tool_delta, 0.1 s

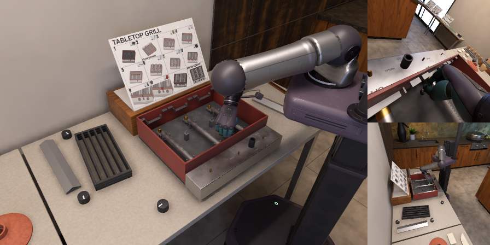R 185 770 829, 3 99 -12, -37 -10 -92, 0, tips 22 48 121, 16 54 124, 7 45 62, -10 43 56, -22 42 51. Base. Camera 833, 0 64 77, 100 -1 0

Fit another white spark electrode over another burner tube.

R497498501500500500500t497519490i505477488m500500500r500500500l500500500 B500500500
